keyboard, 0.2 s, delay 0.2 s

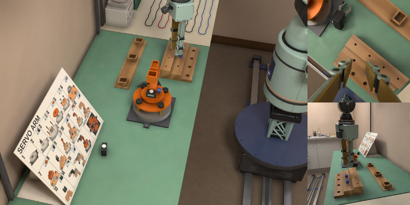R 149 1213 1577, 1 99 -11, -32 10 94, 40. Base. Camera 1339, 3 71 71, 100 -4 0

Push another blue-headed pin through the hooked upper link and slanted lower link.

> d9 f9 w13 i2 e7
